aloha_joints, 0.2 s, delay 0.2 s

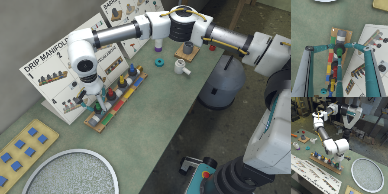R joints 97 4 -91 58 -89 89 -106, 625 106 78, 0 0 -100, 94 -35 0, 40, tips 0 -26 200, 23 13 199, -23 14 200. Torso joints 279. Base. Camera 223 403 827, 29 -49 -82, -85 -52 1
[1.685, 0.075, -1.588, 1.008, -1.554, 1.561, -1.856, 0.23, 0.000, -0.026, 0.200, 0.023, 0.013, 0.199, -0.023, 0.014, 0.200, 0.279, 0.000, 0.000, 0.000]

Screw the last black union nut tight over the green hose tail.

[1.685, 0.071, -1.592, 1.003, -1.554, 1.564, -1.175, 0.13, 0.000, -0.014, 0.197, 0.010, 0.006, 0.196, -0.010, 0.005, 0.196, 0.279, 0.000, 0.000, 0.000]
